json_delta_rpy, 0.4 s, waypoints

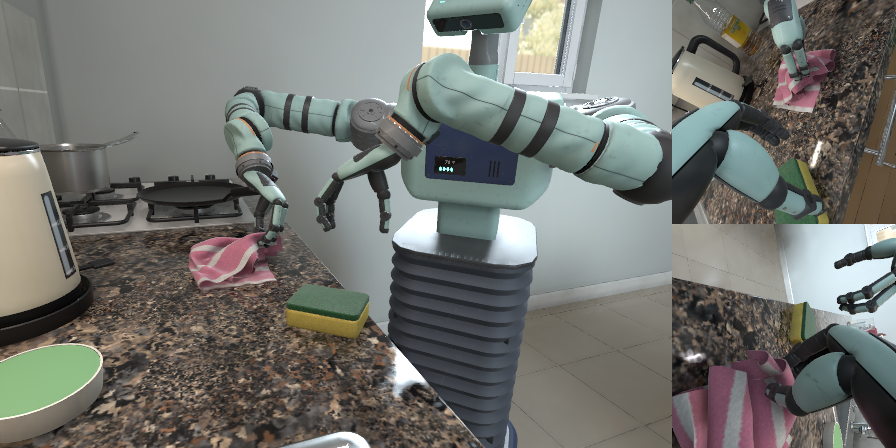R 475 -280 51, 39 -7 -92, 30 95 5, 2, tips 14 35 103, 18 49 105, 4 49 105. L 504 -99 112, 6 3 -100, -26 97 1, 64, tips 13 -1 105, 18 -75 106, 4 -79 105. Camera 1005 99 266, -87 -40 -28, -42 91 2

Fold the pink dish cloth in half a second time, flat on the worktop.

{"right": {"position": {"x": 0.1, "y": 10.9, "z": -19.7}, "rotation": {"roll": 0.0, "pitch": 0.0, "yaw": -0.1}, "grip": 0.00, "thumb": {"thumb_x": 0.6, "thumb_y": 8.5, "thumb_z": -3.4}, "index": {"index_x": -0.2, "index_y": -7.6, "index_z": -2.6}, "middle": {"middle_x": 0.1, "middle_y": -3.4, "middle_z": -1.5}}, "left": {"position": {"x": -0.1, "y": 15.0, "z": 5.4}, "rotation": {"roll": -0.4, "pitch": -0.8, "yaw": -3.3}, "grip": 0.66, "thumb": {"thumb_x": 0.1, "thumb_y": -5.7, "thumb_z": 0.0}, "index": {"index_x": 0.0, "index_y": 4.3, "index_z": -0.1}, "middle": {"middle_x": 0.0, "middle_y": 5.2, "middle_z": -0.3}}}
